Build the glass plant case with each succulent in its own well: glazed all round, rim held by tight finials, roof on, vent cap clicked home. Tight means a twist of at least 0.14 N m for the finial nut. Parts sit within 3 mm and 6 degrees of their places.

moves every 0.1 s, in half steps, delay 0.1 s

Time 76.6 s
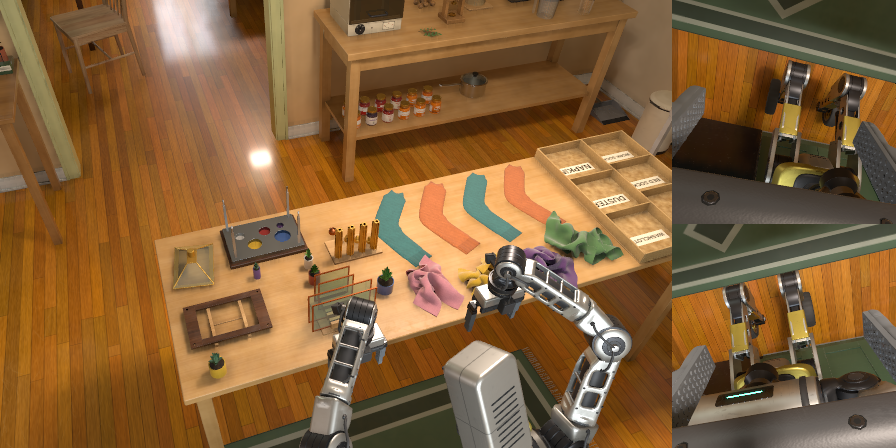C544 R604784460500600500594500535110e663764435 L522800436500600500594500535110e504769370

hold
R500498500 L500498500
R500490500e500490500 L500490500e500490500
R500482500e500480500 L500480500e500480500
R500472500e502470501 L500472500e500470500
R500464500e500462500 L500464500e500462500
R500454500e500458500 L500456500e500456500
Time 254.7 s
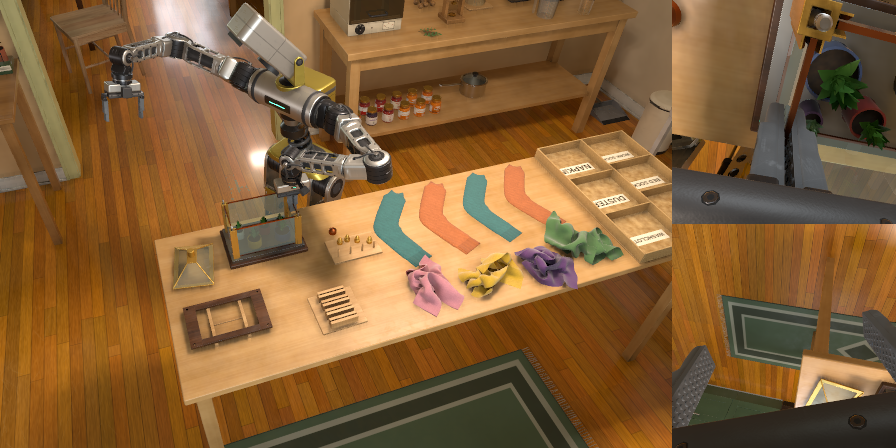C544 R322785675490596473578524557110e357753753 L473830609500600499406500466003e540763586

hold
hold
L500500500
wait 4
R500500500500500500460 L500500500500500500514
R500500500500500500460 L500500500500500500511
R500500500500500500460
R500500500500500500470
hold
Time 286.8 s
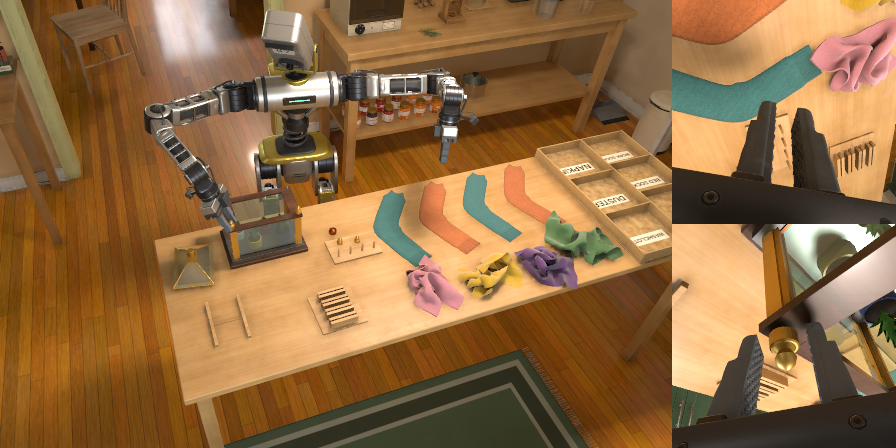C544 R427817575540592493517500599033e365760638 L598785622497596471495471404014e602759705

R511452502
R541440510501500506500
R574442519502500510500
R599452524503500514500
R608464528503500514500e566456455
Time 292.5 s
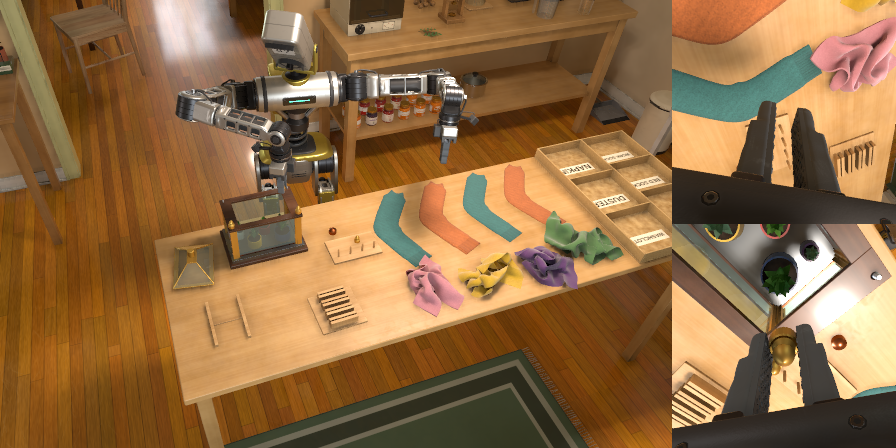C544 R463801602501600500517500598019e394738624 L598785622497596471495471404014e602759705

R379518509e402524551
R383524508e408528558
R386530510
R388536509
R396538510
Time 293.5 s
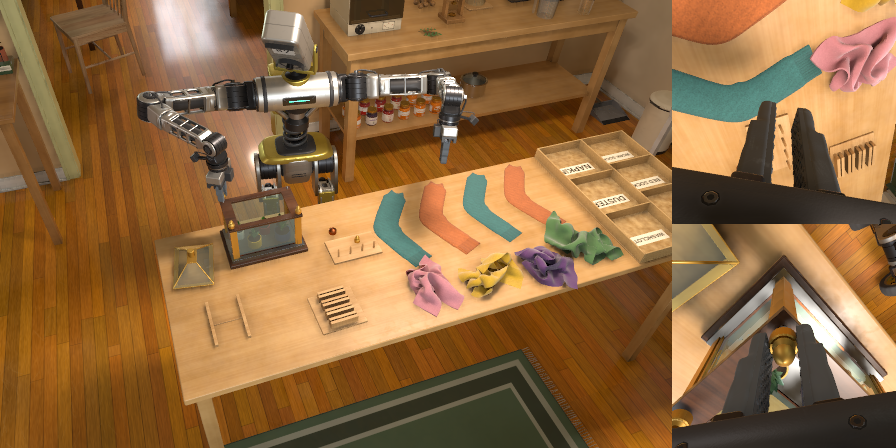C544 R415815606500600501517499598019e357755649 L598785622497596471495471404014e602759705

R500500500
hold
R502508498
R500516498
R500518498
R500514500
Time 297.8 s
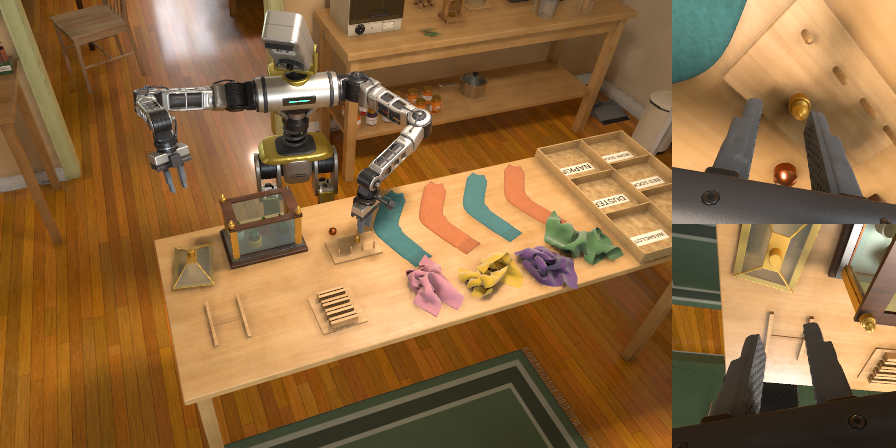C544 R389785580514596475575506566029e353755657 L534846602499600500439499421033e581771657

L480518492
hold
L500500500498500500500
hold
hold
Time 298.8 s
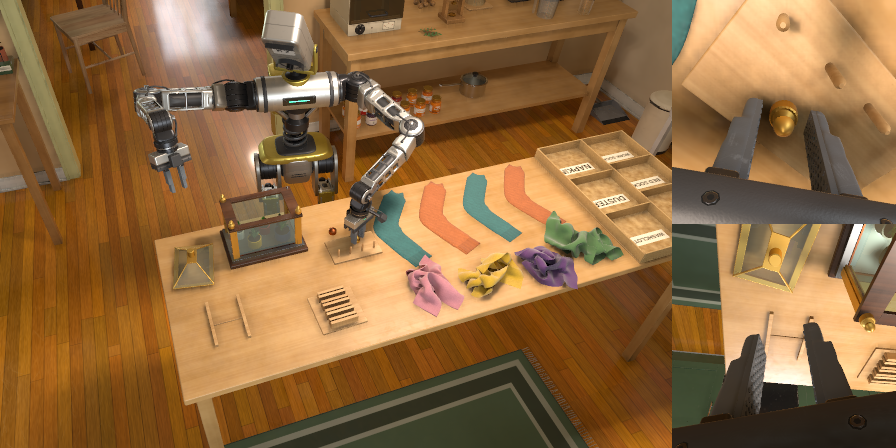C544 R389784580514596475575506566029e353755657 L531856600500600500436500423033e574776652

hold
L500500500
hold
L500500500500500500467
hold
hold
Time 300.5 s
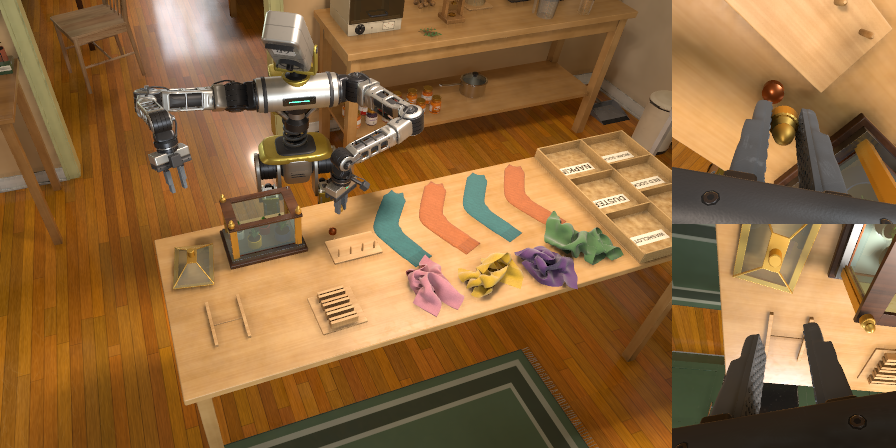C544 R389785580514596475575506566029e353755657 L512825608500600500436500423019e572763649

L393454543
L387468544
L385474545
L385478545e412482471
L391482543e410478478
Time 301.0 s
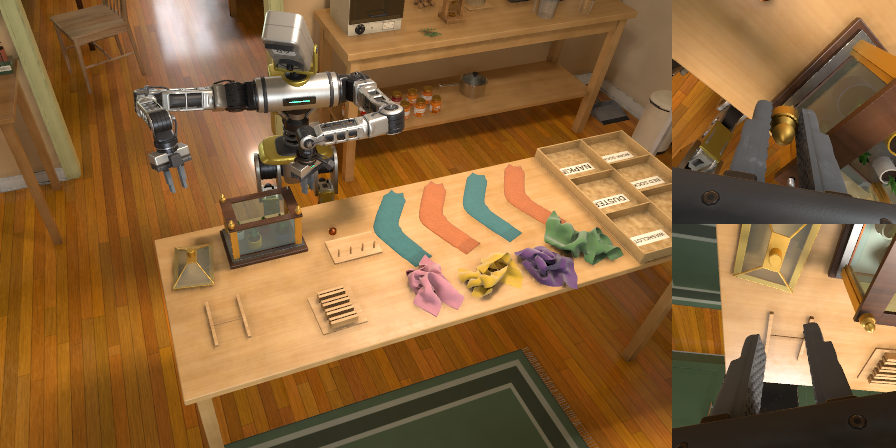C544 R389784580514596475575506566029e353755657 L483814619501600500436501423019e554756641

L421500533e432492486
L453518518
L481518508
hold
hold
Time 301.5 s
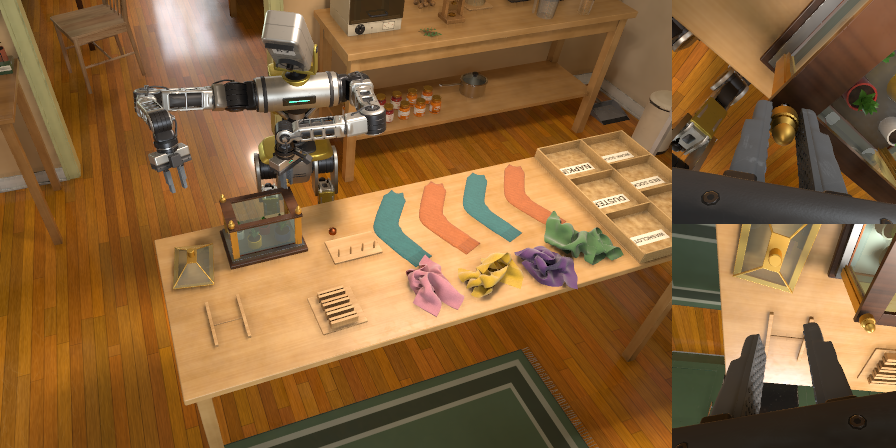C544 R389785580514596475575506566029e353755657 L468816625500600500436500423019e539755637

hold
L499508496
L499516494
L499518496
L500514500
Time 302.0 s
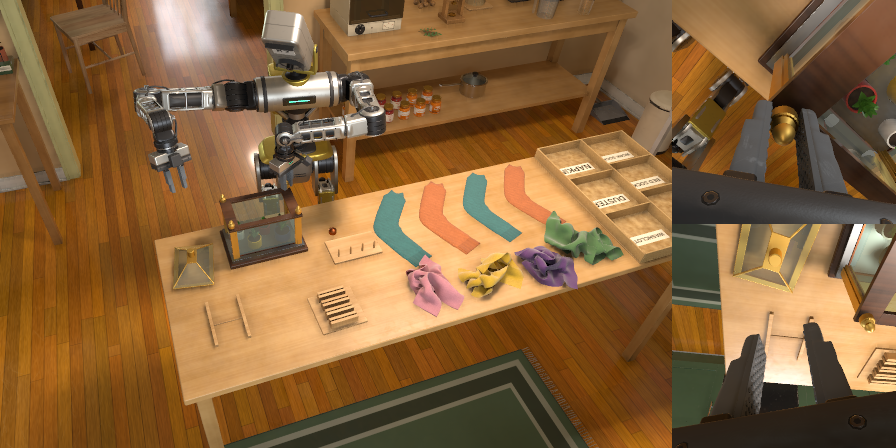C544 R389784580514596475575506566029e353755657 L468817624500600500436500423019e538756637

L500516500
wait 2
L500506500
L500500500
L500494500
L500488500
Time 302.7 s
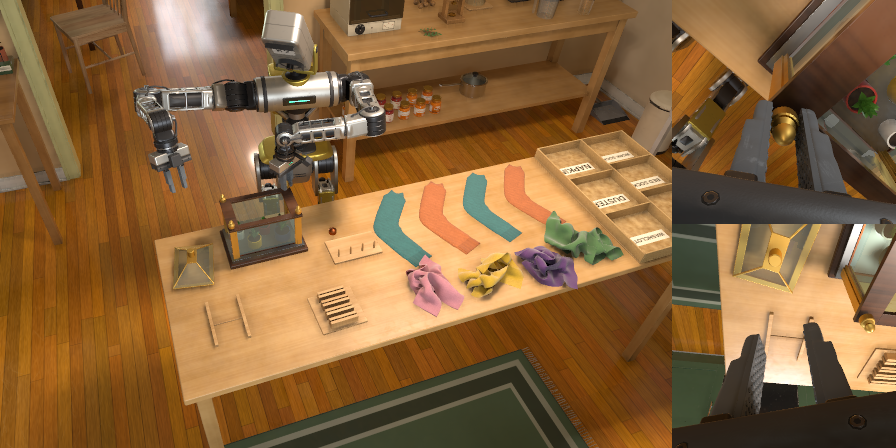C544 R389785581514596475575506566029e353755657 L468817624500600500436500423019e538756637

hold
hold
hold
L502508500
L502516502
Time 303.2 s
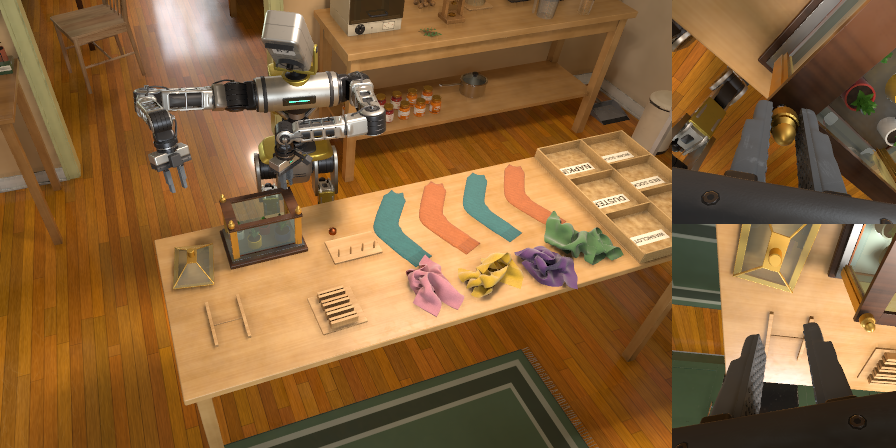C544 R389784580514596475575506566029e353755657 L468816624500600500436500423019e539755637

L500518502502502500500
L500514500
L500508498500500500500
hold
hold
L500500498
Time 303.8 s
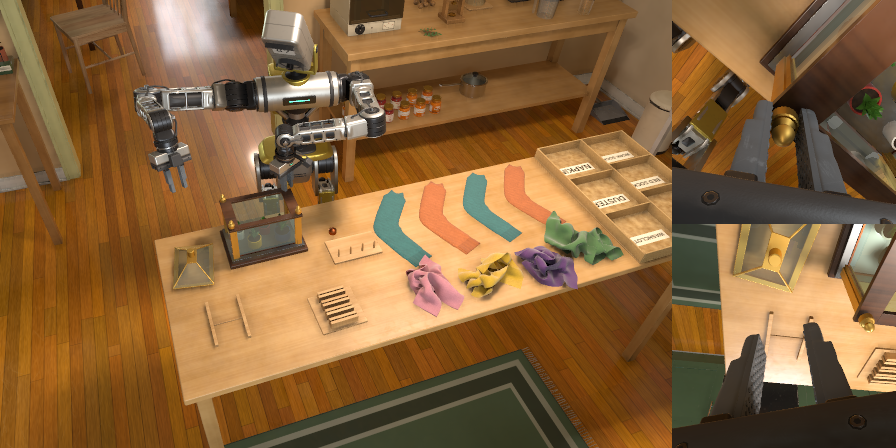C544 R389784581514596475575506566029e353755657 L468819625500600501436501423019e539757637

hold
hold
hold
L500500500
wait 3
L500500500500500500514
hold
hold
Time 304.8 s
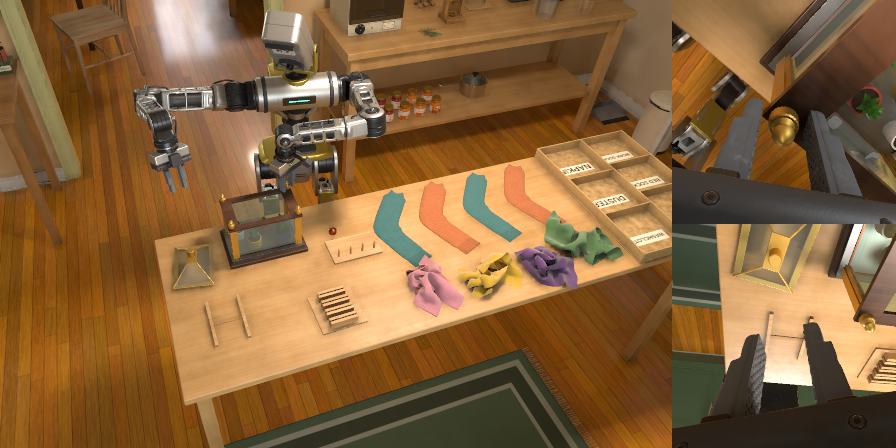C544 R389784580514596475575506566029e353755657 L468819625500600501436501423033e539757637

hold
R502502502500496500500 L500496500
R510508508502476502500 L500482498
R518514517505452503500 L500468498500496500500
R526522525505428505500 L500460500500480500500
R531526530506412507500 L502462500500466500500
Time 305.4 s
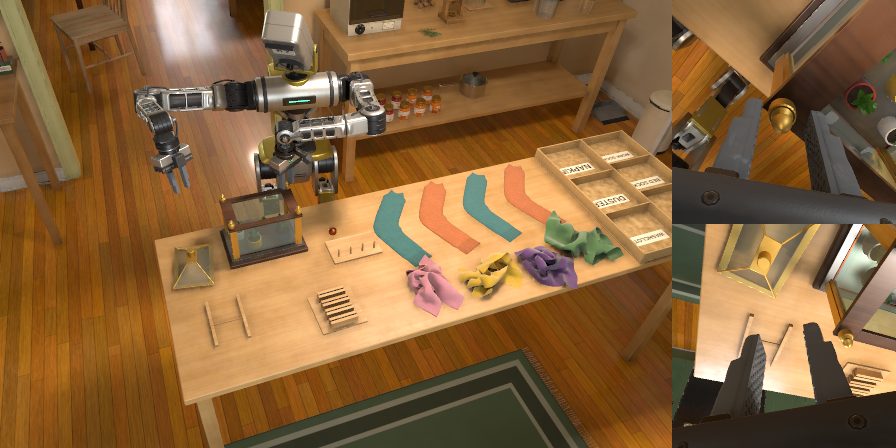C544 R391787583518596481557506582029e353755656 L468814625500600501438501422033e539755637

R534526534506402507500 L500476500500464500500
R534524534504400509500 L500494500500470500500
R531522532502400510500e511488483 L500500500500482500500
R529520533500402510500
R529516531498402509500
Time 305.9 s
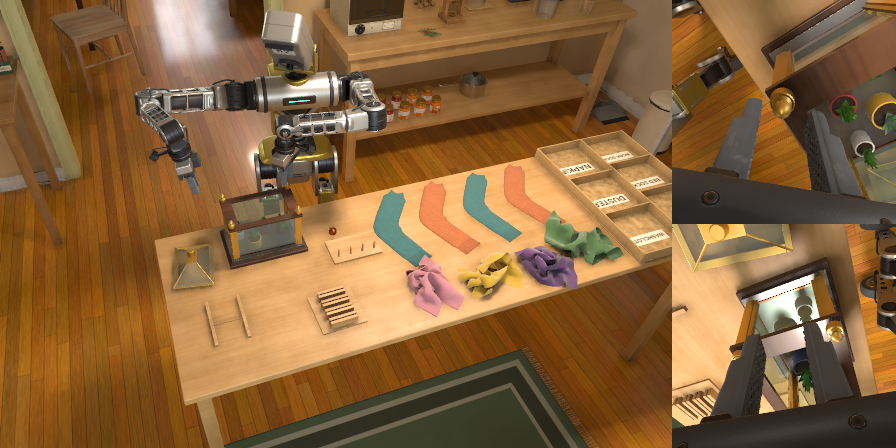C544 R400793592517598501472504596029e355755653 L468810625500600501459501409033e539752638

R529518531498400509500
R529520529496400509500 L500502500
R530524526493402508500e508494490
R528530527491402506500
R530536526491402504500
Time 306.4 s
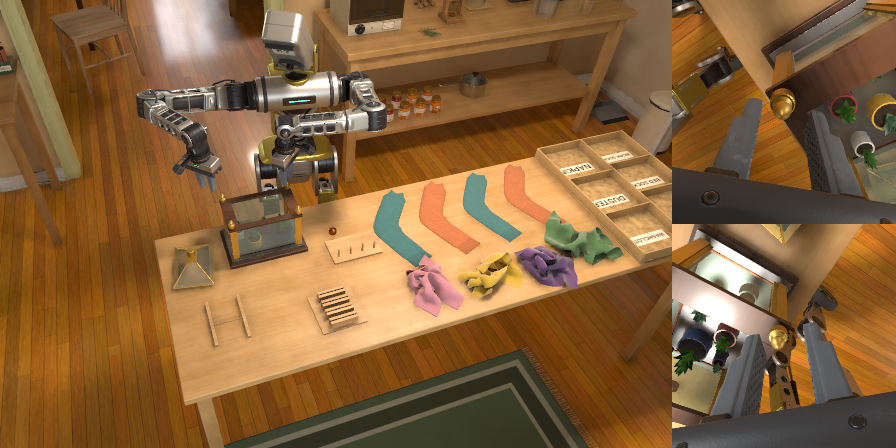C544 R408799599505600507407502536029e357753649 L468810625500600501459501409033e539752638

R530542524491402504500
R529542522490408502500
R525534519494426499500
R517524513496448499500e500502500
R508514507498474498500e500496502
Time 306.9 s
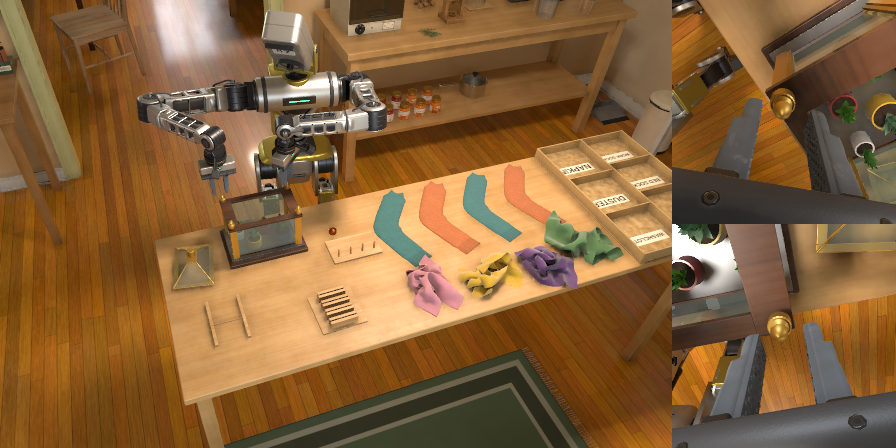C544 R415809605499600501409500459029e357756648 L468810625500600501459501409033e539752638

Re500496502
R500500500
hold
R500502500500498500500 L500502500500496500500
R500510500500484500500 L500510502500484500500
R500518500500472500500 L500518502500470500500
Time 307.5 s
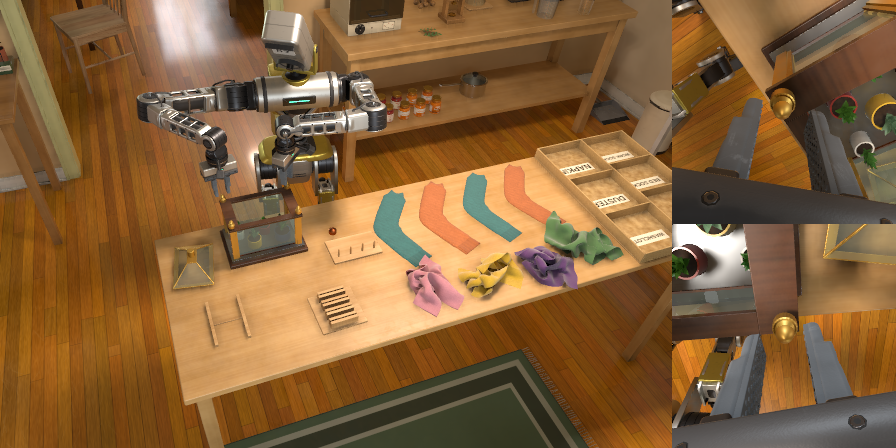C544 R415810606500600500412500453029e357756649 L468810625500600501460501408033e539752638

R500526500500464500500 L500524500500462500500
R500530502500464500500 L500528500500460500500
R500528502500474500500 L500530502500474500500e498504498
R498524500500488500500 L500526502500488500500
R500514500 L500514500
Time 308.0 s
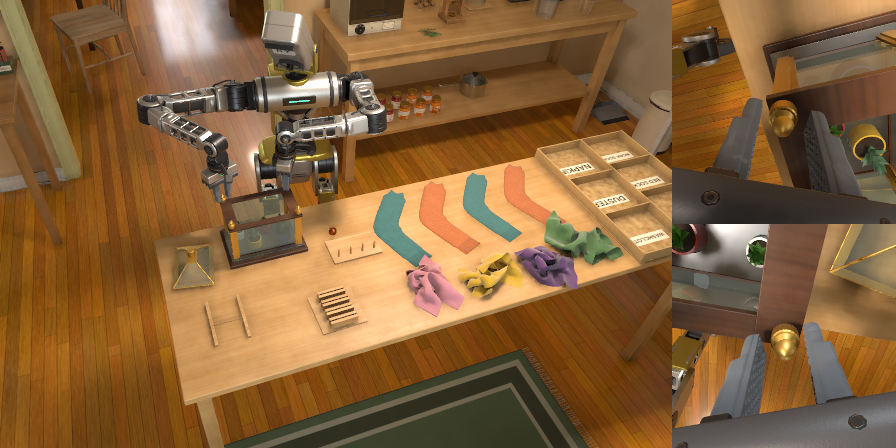C544 R415816606500600500427500431029e357758648 L468816625500600501487501401033e539754637

hold
R500500500
hold
hold
R500500500500500500470 L500500500500500500467
hold
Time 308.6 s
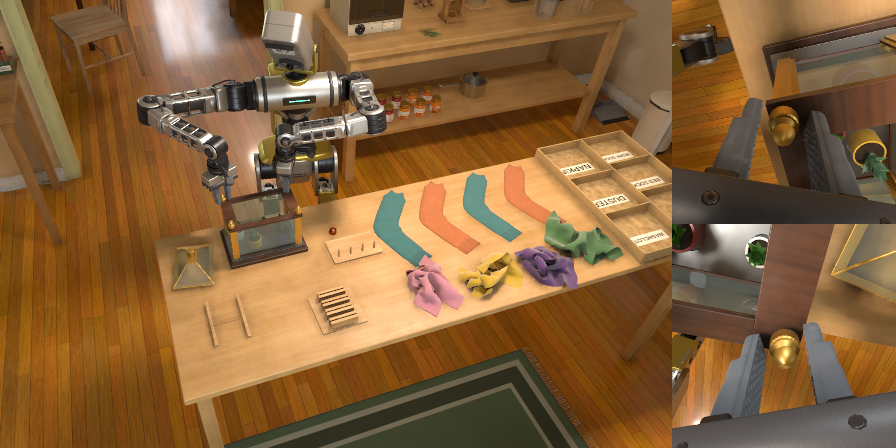C544 R415818606500600500429500429029e357758648 L468818625500600501489501401031e539755637

hold
hold
hold
R500500500500528500500 L500500500500526500500
R500500500500568500500 L500500500500568500500
R500500500500596500500 L500500500500596500500
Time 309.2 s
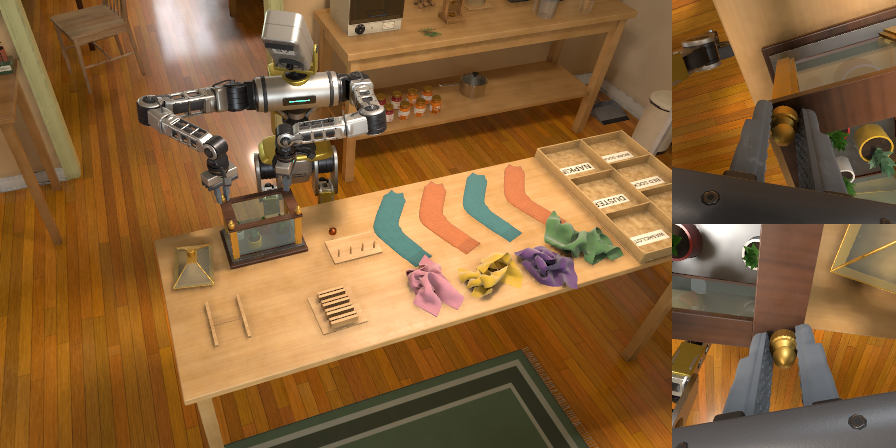C544 R415818606500600500420500440019e357758648 L468818625500600501476501403019e539755637

R500500500500604500500 L500500500500606500500
R502500500500606500500e502494500 L500500500500606500500e500508498
R502500502500606500500 L500500500500606500500
R502500502500606500500 L500500502500606500500
R502500502500606500500 L500500502500608500500e502506500
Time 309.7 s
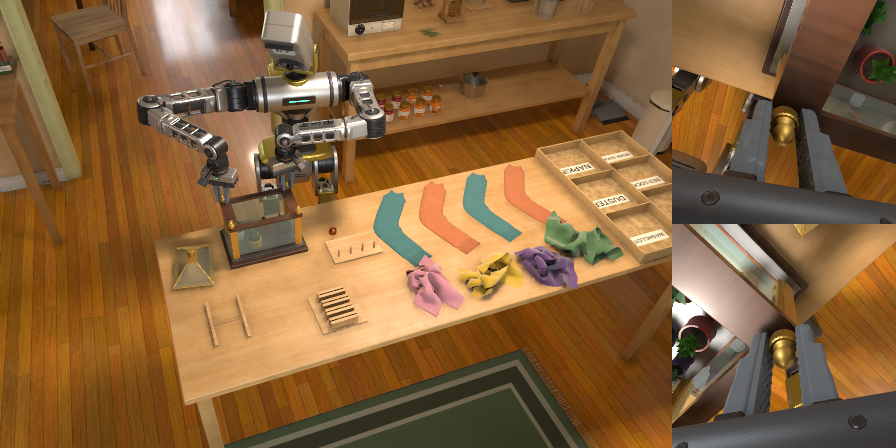C544 R415818606499600500405499531019e357758648 L468818625501600500407501464019e539758637

R502500502500606500500 L502500502500608500500
R502500502500606500500e500496500 L502500502500606500500
R502500502500606500500 L502500502500606500500
R504500501500606500500 L502500502500606500500
R504500499500606500500e502496500 L502500502500606500500e500504498
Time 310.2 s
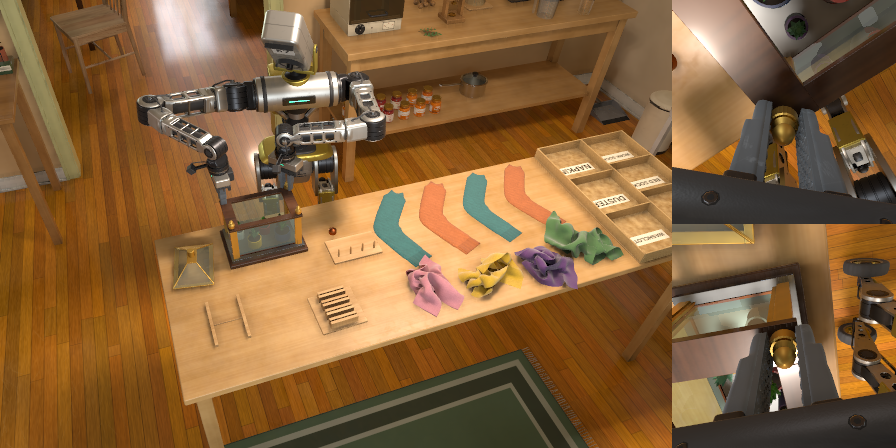C544 R415818606499600500472499596019e357758648 L468818625500600499418500557019e539760636

R504500499500606500500 L504500501500606500500
R504500499500606500500 L504500501500606500500
R504500499500606500500 L504500501500606498500
R504500499500606500500e500494500 L504500499500606498500e498500500
R504500499500606500500 L504500499500608498500
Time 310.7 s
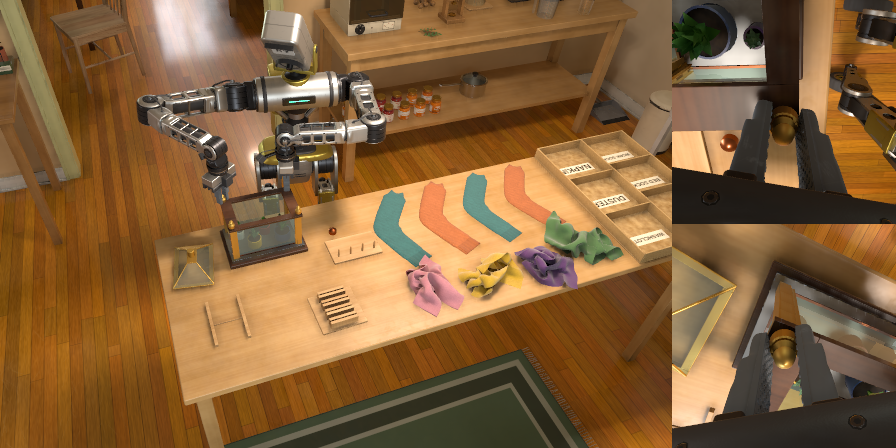C544 R415818606500600501563499578019e357758648 L468818625499600499501501600019e539762636

R504500497500606500500 L504500499500608498500
R504500497500606500500 L504500499500606500500
R504500497498606500500e502494500 L504500499500606500500
R504500497498606500500 L504500497500606500500e500500500
R502500498500606500500 L504500497500606500500
